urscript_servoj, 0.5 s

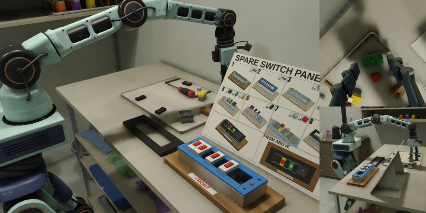R joints 3 70 -18 35 16 70 15, 746 -106 77, 9 -4 -99, -47 -88 -1, 64. Torso joints 380. Base. Camera -73 -866 545, 49 76 -44, 82 -56 -6
servoj([0.0442, 1.2235, -0.3098, 0.6150, 0.2769, 1.2300, 0.2684])
rq_move(137)
set_torso([0.380])
set_base([0.000, 0.000, 0.0000])

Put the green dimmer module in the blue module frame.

servoj([0.0400, 1.2361, -0.3042, 0.6610, 0.2792, 1.1601, 0.2622])
